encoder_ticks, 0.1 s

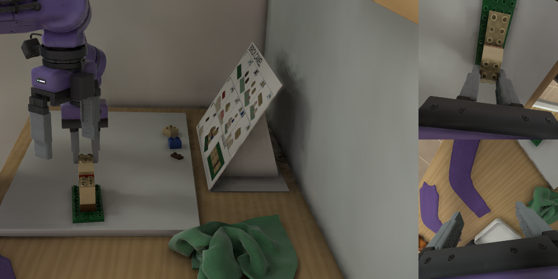R joints 159 56 35 106 88 109 -148, 454 -319 281, 0 0 -100, 56 83 0, 94. L joints 151 -16 28 105 11 -49 145, 434 18 110, 0 0 -100, -99 -16 0, 30. Torso joints 704. Base. Camera 617 -1268 662, 6 93 -37, 100 -5 5
3857,2680,2442,3252,3051,3284,362,94,3763,1869,2370,3242,2173,1490,3701,30,704,0,0,2048

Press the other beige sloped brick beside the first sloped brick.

3856,2680,2442,3251,3051,3284,361,94,3762,1868,2370,3242,2173,1493,3701,20,704,0,0,2048
